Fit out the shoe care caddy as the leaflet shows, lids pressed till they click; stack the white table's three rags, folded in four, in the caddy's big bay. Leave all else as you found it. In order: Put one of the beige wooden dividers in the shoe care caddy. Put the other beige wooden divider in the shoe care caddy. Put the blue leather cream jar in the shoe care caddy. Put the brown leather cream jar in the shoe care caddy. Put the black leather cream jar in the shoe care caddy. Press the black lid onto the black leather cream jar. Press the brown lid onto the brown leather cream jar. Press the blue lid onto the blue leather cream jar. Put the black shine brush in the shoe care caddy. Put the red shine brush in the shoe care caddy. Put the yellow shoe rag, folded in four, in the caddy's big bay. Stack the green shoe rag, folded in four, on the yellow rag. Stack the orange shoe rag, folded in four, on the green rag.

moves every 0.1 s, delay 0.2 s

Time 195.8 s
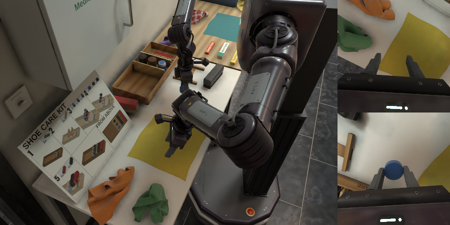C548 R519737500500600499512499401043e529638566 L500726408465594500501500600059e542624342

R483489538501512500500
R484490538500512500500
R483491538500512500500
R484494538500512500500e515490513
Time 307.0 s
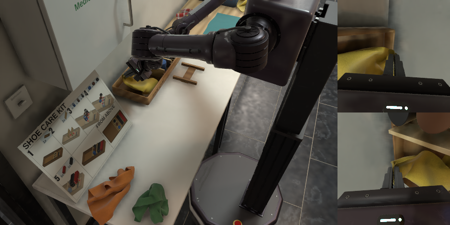C548 R459732537422562494561574473003e572647566 L450732518434567533439426527002e487632437

hold
R502497499 L501498498
R504495498 L503496497
R508489496 L508489496
R512483494500500500500 L512483494500500500500
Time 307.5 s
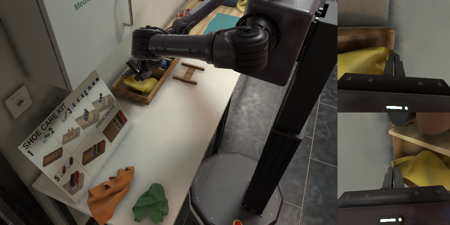C548 R459731537422562494561574473003e573646566 L450732518434567533439426527002e487632436

R516478493499500499500 L516478492499500499500
R519475491 L518475490
R520473490500500499500e512485511 L519474490500500499500e495488492
R519473491500500499500e512484511 L519474490500500499500
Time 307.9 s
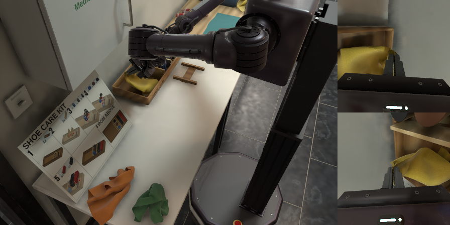C548 R464725535422563494562574472003e577643570 L455725516434568533438426528002e484629433

R519474491499500498500 L518473491499500499500
R519474491 L518474491499500498500
R518472491500500498500 L518473491499500498500
R518473491500500498500 L518473491499500498500
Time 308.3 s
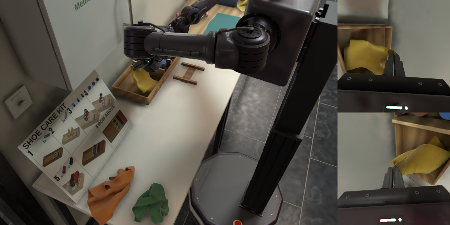C548 R472713531424564493563572472003e584637575 L464713512436569533437428528002e482624428

R517472491499500498500 L517473491499500498500e500491498
R518473491499501497500 L517473491499500498500
R518473492500501497500 L518474491499500498500
R520476491500500497500e505486503 L519476490499500497500e501483502
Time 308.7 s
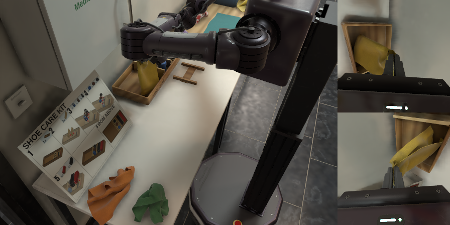C548 R480701527426566493565570471003e590631578 L472701509439572533435430529002e481620425

R523481489499500496500 L522481489499500496500e502472507
R526486488498501495500 L526486488498500496500e505469511
R529491486498501495500 L529490486498500495500e506471511
R530494486499501494500 L531494485498500494500e507471509
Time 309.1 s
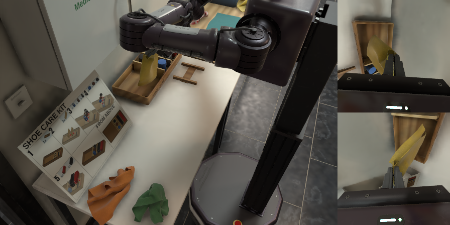C548 R489691523429570493568566470003e594626580 L480691505442575533431434530002e481612425

R530497485499501493500 L532498485498501493500e508472508
R531502485498501492500 L531502485497501492500e505483504
R531504485498501491500 L531504485497501491500e501495500
R530507485498501490500 L531507485498501490500
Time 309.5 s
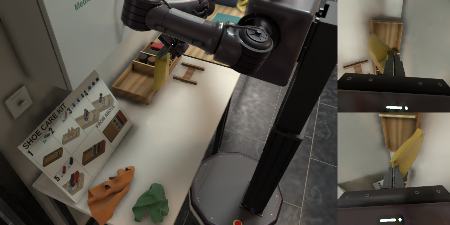C548 R502688517435576492574559467003e595623580 L494688499449580531426441532002e484599430

R530509485498501489500 L531509485498501490500
R530510485498501489500 L530510485498501490500
R528511487498501490500 L528511487498502490500
R526513488498501491500 L526512488498501490500
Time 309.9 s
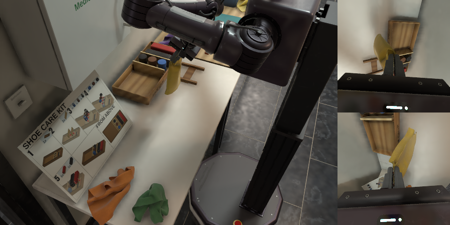C548 R516691511447584490581547464003e593622580 L508691493462588529419453536002e484599430

R524514488498501491500 L524514489498501491500
R521514489499500491500 L521515490498501492500e497510496
R514514493499500493500 L514514492499500493500
R506514496499500496500e497503499 L507513496499500495500
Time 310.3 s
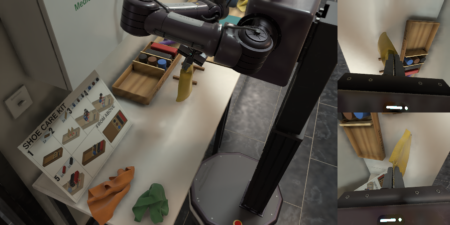C548 R527697506459591488586534461003e590624579 L519697487475593526414466539002e483604428

R497512500500500499500 L498513500500500499500
R489511505501500502500 L489511504501500502500
R484510507501500505500 L484510506501500504500
R482509508501500506500 L482509508501500506500
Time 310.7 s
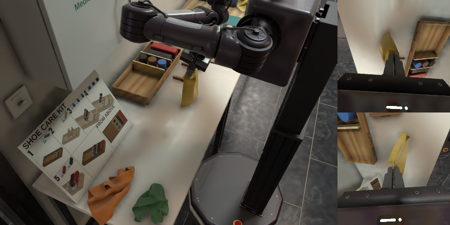C548 R530703505465593487588527461003e588626578 L522704486482595525412473539002e482608427

R481508508501499507500 L481508508502500507500
R481508508501499507500 L480508508502499507500
R480509508501500507500 L480509508501499507500
R480510508502500507500 L481510507501499507500
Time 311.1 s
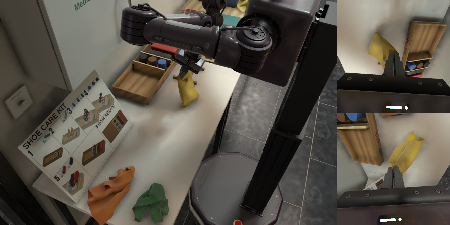C548 R522708508458590488586535462003e590629579 L514708490474593527414465538002e482611428

R481510507502499507500 L481510507502500507500e501503506
R482510507501499507500 L481511508502500506500
R482510507501499507500e502504499 L482510508502499506500
R482510507501499507500e499504498 L482510507502499507500
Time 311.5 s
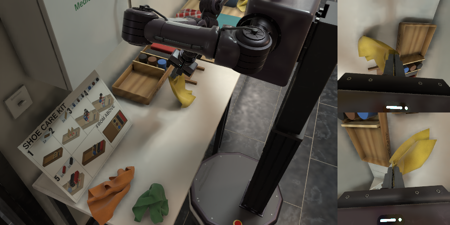C548 R513713512449586490582544464003e592632578 L505713494464589528418456537002e483613430

R482510508502499507500 L482511507501499507500
R482510507502499507500 L483511507501499506500
R484508506501499506500 L485509506502499505500
R487507504501500505500 L487507504501500505500
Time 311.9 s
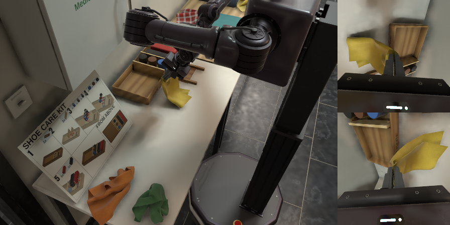C548 R505718516441580491578553466003e593635578 L496718498455584529423447535002e483616433

R493504502500500503500 L492504502501500503500
R498501500
R500499499 L500500499
hold
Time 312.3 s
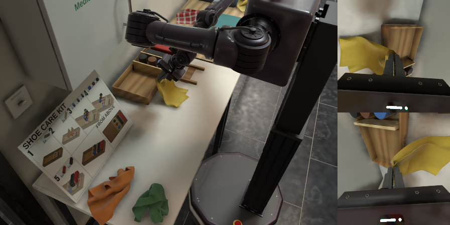C548 R499722519436576491574558467003e592637577 L490721500450581530426442533002e484618435

R500499499
hold
hold
L501499498
R500499499501500501500 L500499498500500501500
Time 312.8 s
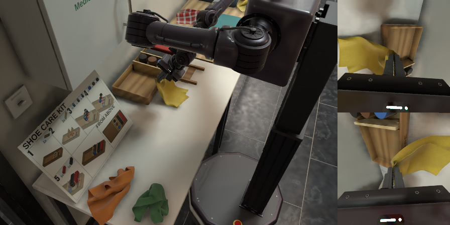C548 R499722519436576491574558467003e592637577 L490722500450581531426442533002e484619435

hold
R497501500 L497501500500500501500
R492502502501500502500 L493502502501500502500
R489503504501499504500 L489503504501499503500e502500505
R487504505501499504500 L486504505501499504500e502501506
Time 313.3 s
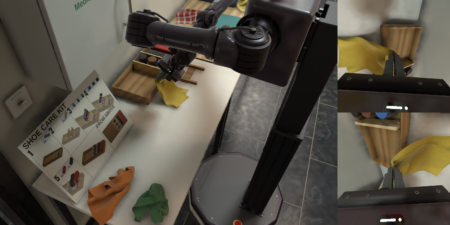C548 R498722519435576492574559467003e592637577 L490722501449580531427441533002e484619435

R485504506501500504500 L485504505501500504500e501500504
R485504505501500504500 L485504505502500504500e500504500
R485504505501500504500 L484504505502500504500e499510495
R484503505501499504500 L484504505501499504500e499511497
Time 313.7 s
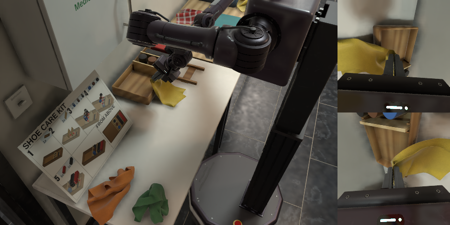C548 R492724522431572492570564469003e590639576 L484724503445577531429437532002e485619437

R484503505501499504500 L484503506501499504500e501506502
R485503506501500503500 L485502506501500503500
R485502507501500503500 L485502506501500503500
R485502507501499503500 L485502506501500503500e499509496
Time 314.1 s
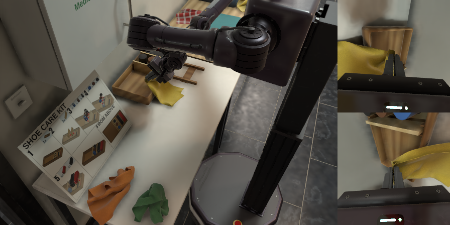C548 R484726525427568493567568470003e587641574 L476726506440573532433432530002e485623436

R485502506501499503500 L485503506501500503500e499510496
R485502505501500503500 L484502505501499503500
R485502506501500503500 L485501506
R485501506501500502500 L485502506501500502500e500507498
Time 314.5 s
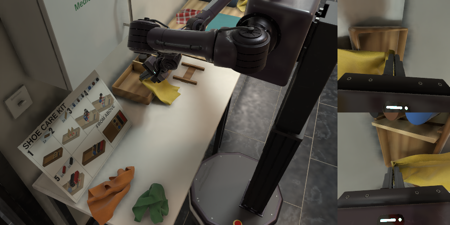C548 R477727528425565493564571472003e583642573 L469728509437570533436429529002e485625435

R485500507501500502500 L485501506502500503500e500510496
R484500506501500502500 L484501505
R485500506501500502500e487501494 L485500506501500502500
R486500506501500502500 L486500506501500502500
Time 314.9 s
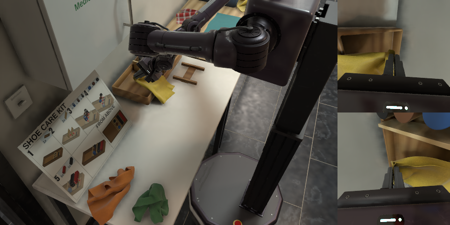C548 R470728531422563493562574473003e580644571 L462729513434567533438426527002e485628435

R487500506501500502500 L487501505501500502500e501506500
R488500504501500502500 L488500504501500502500e501508498
R489500504501500502500 L488500503501500502500e502507501
R490500504501500502500 L489500504501500502500
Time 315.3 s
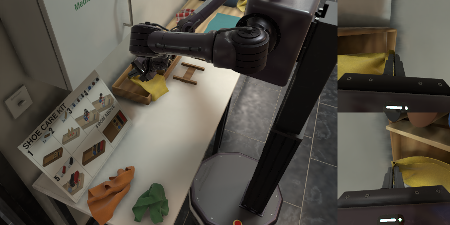C548 R463729535421561494560576473003e575644568 L455729516432565534440424527002e486629436

R490500504501501502500 L490500505
R490500504 L490500504501500501500
R490500504501500502500 L490500503501500502500e502507501
R492499504 L491500503e502509499
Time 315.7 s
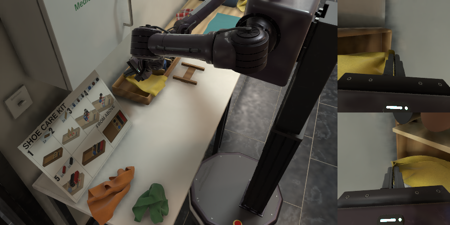C548 R458730537419559495558578474003e572646566 L450730518431563535442423526002e486631436

R495499502 L494500501e502507500
R497499500 L497499500
hold
hold
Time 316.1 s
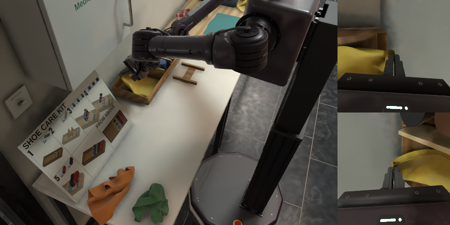C548 R454730538418557496556579475003e570647564 L446730520430562535443422525002e487634436

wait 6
R501500499 L501500499
R501502499 L501502499
R502505498 L502505498
R505506497500500499500 L505506497500500499500
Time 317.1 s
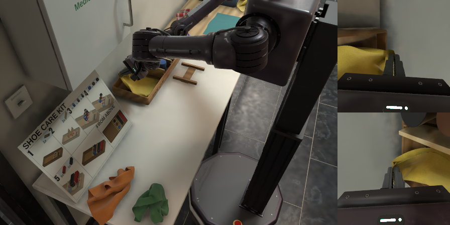C548 R454730539418557496556579475003e570647564 L445730520430562535443422525002e487634436

R509506496499500497500 L508506496499500497500
R513505495497500495500 L512504494498500495500
R515503493497500493500 L515503492497500493500
R516503493497500491500 L516503492496500491500
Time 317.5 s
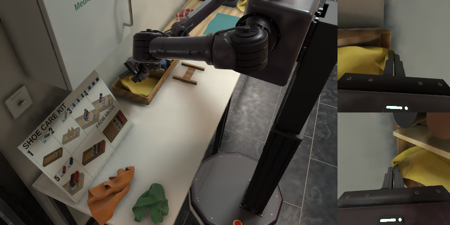C548 R456733538420559495558577474003e570648564 L447733519431564535442423526002e487635436

R516503492496500490500 L517504492495500490500
R516504492495500489500 L517505492495500489500
R516506492495500489500 L516506492495500489500
R516508493495500489500 L515508492495500489500
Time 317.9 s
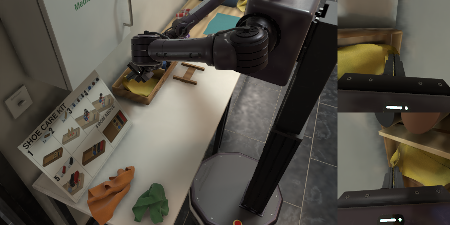C548 R462735535428569492567568470003e572646566 L454735516440574531432433530002e486635433

R514508493495500489500e491496497 L514509493495500489500e502502504
R513509493495500488500 L513509493495500489500e503503507
R512510494495500488500 L512509494495500489500e503503505
R511511495495500489500 L511511495495500489500
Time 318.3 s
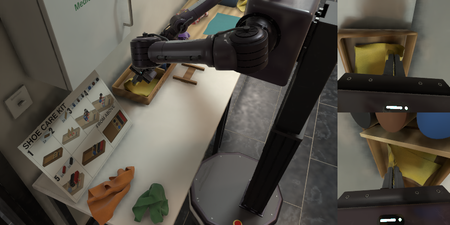C548 R469739532440579486577553465003e571644566 L461739513454585525422448535002e486636433

R510511495496499490500 L510512495496500490500
R509511496496499491500 L508511496496500491500
R508511496496500491500 L507511496496500491500
R507510497497500492500 L507509496497500492500
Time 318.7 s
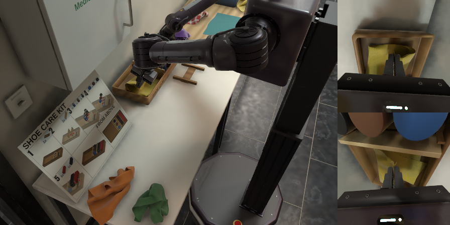C548 R473744530454587480585536462003e567644564 L465744511469593518415464538002e487638435

R505508497498500494500 L505507497498500494500
R503504498 L503504498498500497500
R502501499499500499500 L502501498499500499500
hold
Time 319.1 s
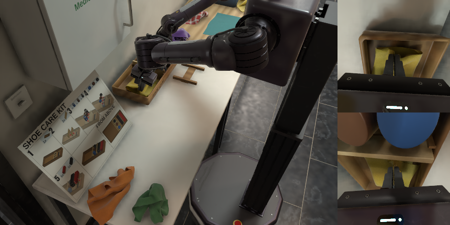C548 R476749529464590475589524461003e563646560 L468748510480597514411476539002e490641438

R501499499500500499500
hold
hold
hold
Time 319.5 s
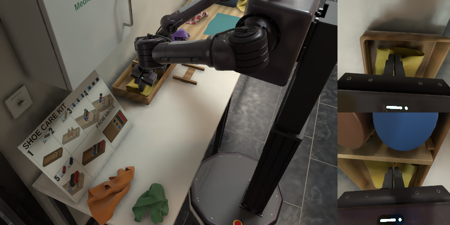C548 R476749529466590474589522460003e563646559 L468749510481597513411477540002e490641438

R501499499500500501515 L501500499500500500514
R501499499500500501506 L501500499500500500507
hold
hold
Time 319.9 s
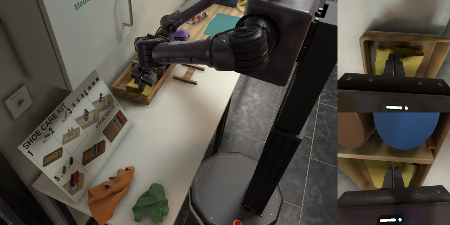C548 R476749529465590474589523460003e563646559 L468749510481597513411477540002e490641438

L501499499500500500495
hold
R502498499500500500508 L501498499500500500508
R503498498 L502498498
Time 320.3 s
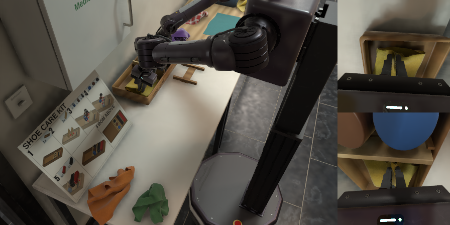C548 R476749529465590474589523460008e563646560 L468749510481597513411477540008e490641438

R504498498500500500517 L504498497500500500516
R505498498 L505498497
R505498498501500500519 L504498497500500500508
R504498497 L504498497
